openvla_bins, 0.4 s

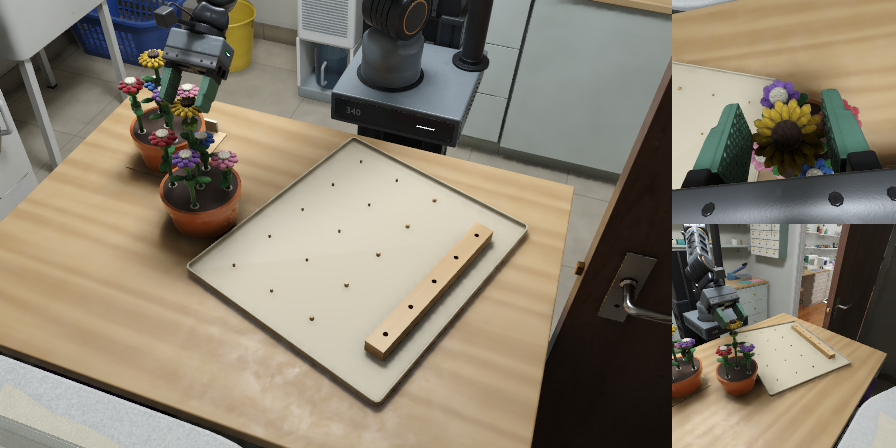R -243 -202 1076, -27 96 -7, -94 -25 22, 54. Base. Camera 898, 2 -70 -71

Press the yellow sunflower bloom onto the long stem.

127 130 130 128 128 128 119 128 128 128
